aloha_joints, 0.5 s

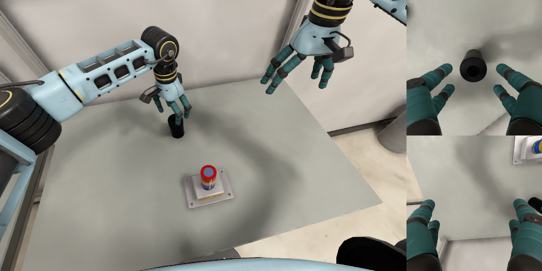R joints 105 56 -83 100 -78 107 133, 462 -261 278, 0 0 -100, -5 100 0, 112, tips 19 -66 131, 19 66 131, -19 66 131, -19 -66 131. L joints 84 15 -83 69 -98 93 97, 545 49 116, 0 0 -100, 73 68 0, 64, tips 19 40 131, 19 -40 131, -19 -40 131, -19 40 131. Torso joints 714. Base. Camera 127 -9 554, 58 -6 -81, -10 -100 0
[1.461, 0.259, -1.446, 1.208, -1.702, 1.619, 1.685, 0.57, 0.019, 0.040, 0.131, 0.019, -0.040, 0.131, -0.019, -0.040, 0.131, -0.019, 0.040, 0.131, 1.839, 0.983, -1.452, 1.744, -1.359, 1.874, 2.319, 1.00, 0.019, -0.066, 0.131, 0.019, 0.066, 0.131, -0.019, 0.066, 0.131, -0.019, -0.066, 0.131, 0.714, 0.000, 0.000, 0.000]

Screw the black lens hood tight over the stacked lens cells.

[1.401, 0.254, -1.485, 1.204, -1.748, 1.547, 1.696, 0.52, 0.019, 0.037, 0.131, 0.019, -0.037, 0.131, -0.019, -0.037, 0.131, -0.019, 0.037, 0.131, 1.838, 0.983, -1.452, 1.743, -1.359, 1.874, 2.319, 1.00, 0.019, -0.066, 0.131, 0.019, 0.066, 0.131, -0.019, 0.066, 0.131, -0.019, -0.066, 0.131, 0.714, 0.000, 0.000, 0.000]
